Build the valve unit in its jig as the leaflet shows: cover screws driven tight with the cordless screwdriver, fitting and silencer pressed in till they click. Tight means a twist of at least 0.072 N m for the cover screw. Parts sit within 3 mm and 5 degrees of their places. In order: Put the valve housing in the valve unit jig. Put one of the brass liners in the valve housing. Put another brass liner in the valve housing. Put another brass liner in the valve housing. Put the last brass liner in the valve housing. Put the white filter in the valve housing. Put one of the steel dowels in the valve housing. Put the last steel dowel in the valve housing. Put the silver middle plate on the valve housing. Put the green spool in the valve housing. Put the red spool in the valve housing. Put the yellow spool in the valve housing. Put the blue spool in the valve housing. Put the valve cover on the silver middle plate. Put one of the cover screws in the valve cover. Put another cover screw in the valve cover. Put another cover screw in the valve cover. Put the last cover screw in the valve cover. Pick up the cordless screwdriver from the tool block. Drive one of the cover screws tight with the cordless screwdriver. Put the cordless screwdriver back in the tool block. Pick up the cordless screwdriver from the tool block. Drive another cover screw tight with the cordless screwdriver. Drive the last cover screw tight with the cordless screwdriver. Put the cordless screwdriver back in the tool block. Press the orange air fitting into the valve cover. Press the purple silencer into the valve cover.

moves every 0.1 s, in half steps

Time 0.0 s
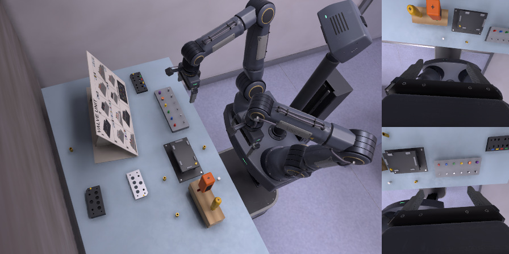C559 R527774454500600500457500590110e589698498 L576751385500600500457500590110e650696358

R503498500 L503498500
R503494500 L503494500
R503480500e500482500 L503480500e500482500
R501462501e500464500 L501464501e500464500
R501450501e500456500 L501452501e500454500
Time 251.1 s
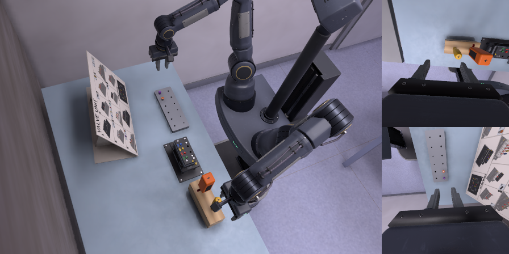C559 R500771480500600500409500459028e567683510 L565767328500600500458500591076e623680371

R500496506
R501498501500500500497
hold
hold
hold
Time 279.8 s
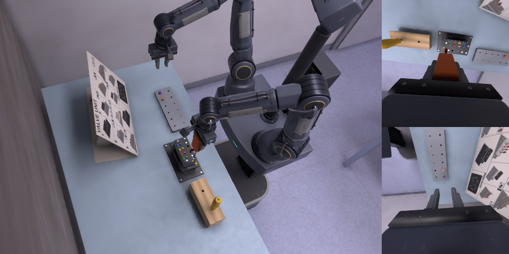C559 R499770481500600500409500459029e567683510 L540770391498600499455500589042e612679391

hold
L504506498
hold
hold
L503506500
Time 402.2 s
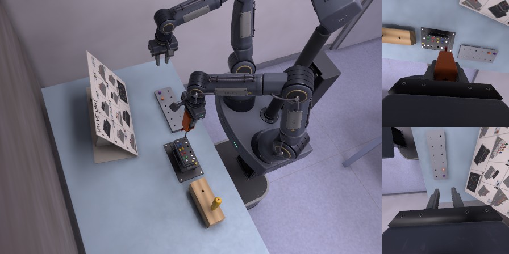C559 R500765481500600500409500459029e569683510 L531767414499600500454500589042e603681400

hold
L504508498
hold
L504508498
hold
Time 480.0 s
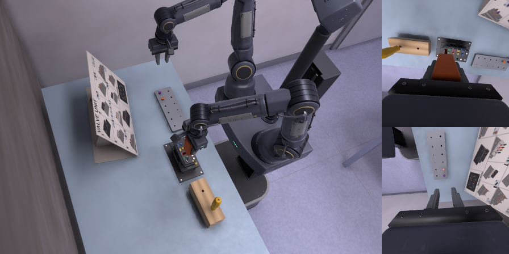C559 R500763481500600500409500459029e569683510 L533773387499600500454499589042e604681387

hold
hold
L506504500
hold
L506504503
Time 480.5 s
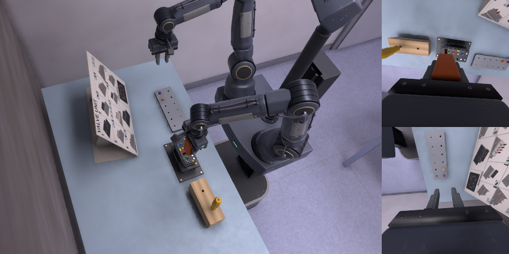C559 R499763481500600500409500459029e569683510 L533773387498600501454499589042e604681387

hold
L504504501
L504506498
hold
L504504498
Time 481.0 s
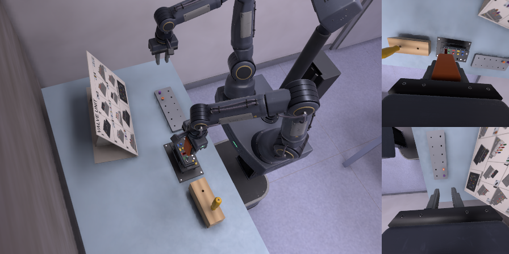C559 R499763481500600500409500459029e569683510 L533773387498600501453499588042e604681387

L501504499
hold
hold
L503502497
L504502498
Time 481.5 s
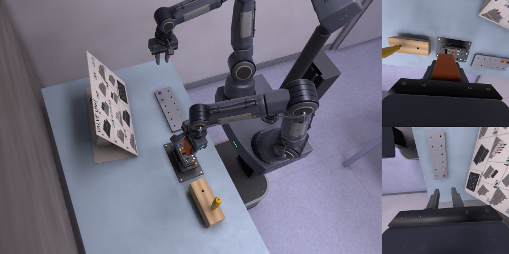C559 R499763481500600500409500459029e569683510 L533773387499600501454499589042e603681387

L504506498
hold
hold
hold
L504504501
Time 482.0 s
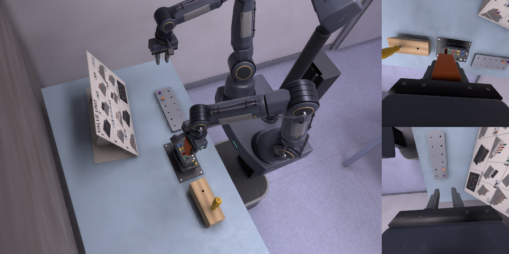C559 R499763481500600500409500459029e569683510 L533774387499600501454498589042e603681387

hold
hold
L506504500
hold
hold
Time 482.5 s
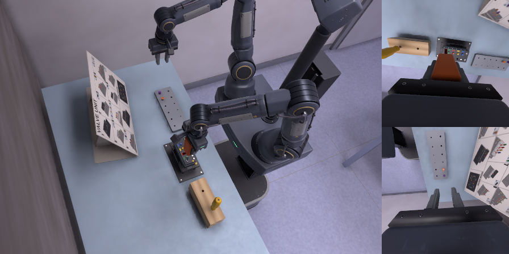C559 R499763481500600500409500459029e569683510 L533774387498600501454499589042e604681387

L504506498
L503504500500500497500
hold
L504506501
hold
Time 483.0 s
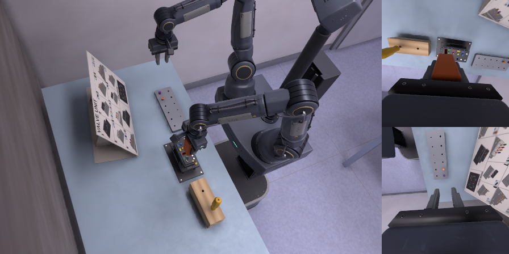C559 R499763481500600500409500459029e569683510 L533774387499600500454499589042e603681387

hold
hold
hold
L504506501
L507504504
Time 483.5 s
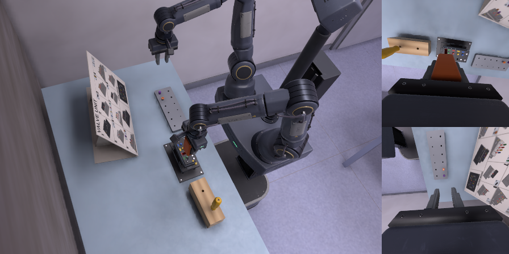C559 R499763481500600500409500459029e569683510 L533774387499600500454499589042e603681387

hold
hold
hold
L504504498
hold
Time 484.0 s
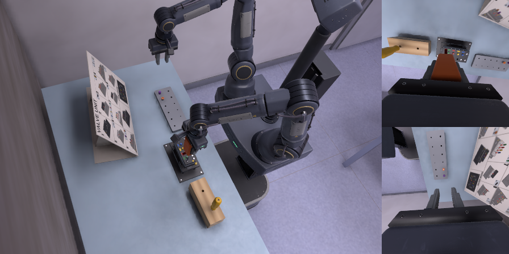C559 R499763481500600500409500459029e569683510 L533774387499600500453499588042e604681388

hold
hold
hold
L506504503
hold
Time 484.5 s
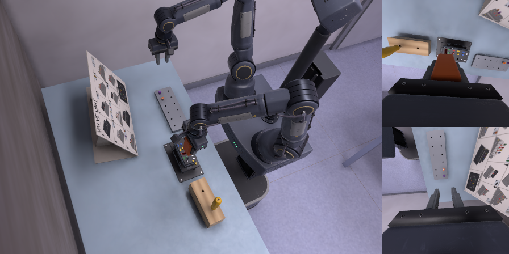C559 R499763481500600500409500459029e569683510 L533774387499600500454500589042e603681388

hold
L504504498
hold
L504504498
hold
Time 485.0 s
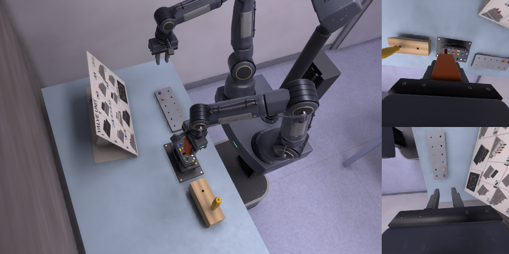C559 R500763481500600500409500459029e569683510 L533774387499600500454499589042e603681387

hold
L504504501
hold
hold
hold
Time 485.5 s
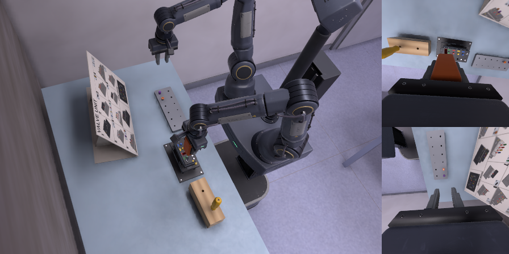C559 R499763481500600500409500459029e569683510 L533774387499600500454499589042e603681388

L504504498
hold
hold
L501498499500500500500
hold
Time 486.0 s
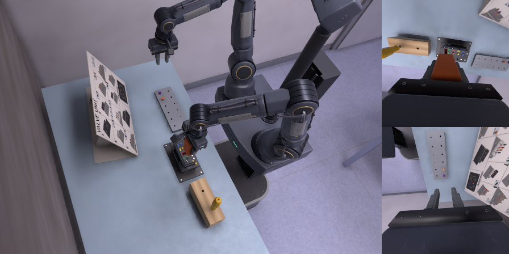C559 R499763481500600500409500459029e569683510 L533774387499600500454499589042e603681387

hold
L503496500
hold
R503496500
L503496500
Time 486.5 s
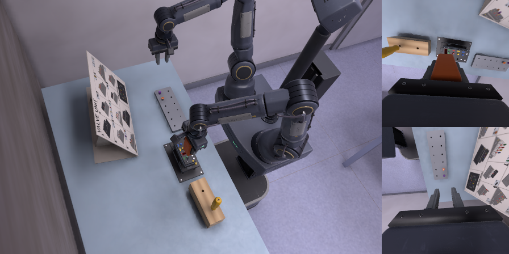C559 R499763481500600500409500459029e569683510 L533774387499600500453499588042e603681387

L503494500
hold
L503492500
hold
hold
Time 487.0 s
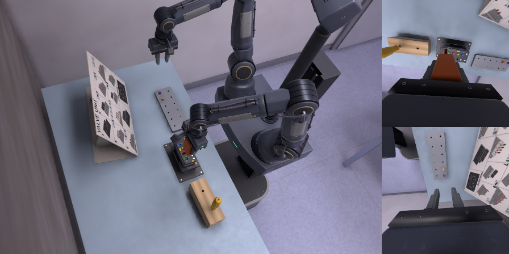C559 R499763481500600500409500459029e569683510 L533774387499600500453499588042e604681387

hold
hold
hold
hold
hold
L503498500
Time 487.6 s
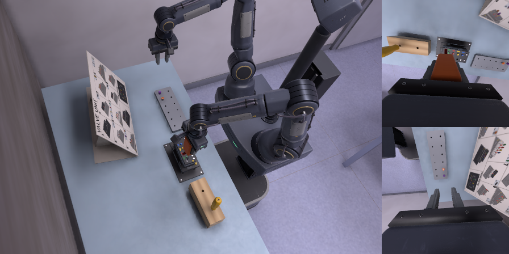C559 R499763481500600500409500459029e569683510 L533774387499600500452499588042e604681387

hold
L504498498500504500500
hold
L504498498500496500500
hold
